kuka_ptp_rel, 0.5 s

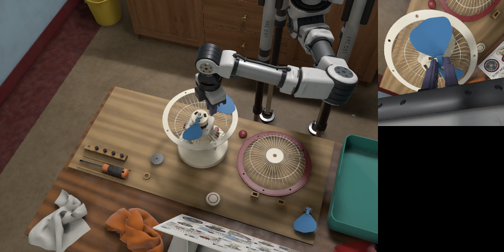R joints -29 102 73 106 -107 -103 142, 650 -198 268, 0 0 -100, 68 73 0, 13. Torso joints 686. Base. Camera 1351 94 1297, -49 -27 -83, -37 93 -8

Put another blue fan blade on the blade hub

PTP_REL {A1 2.93, A2 -2.28, A3 1.94, A4 1.66, A5 2.54, A6 1.21, A7 9.73}
GRIP(0.2)
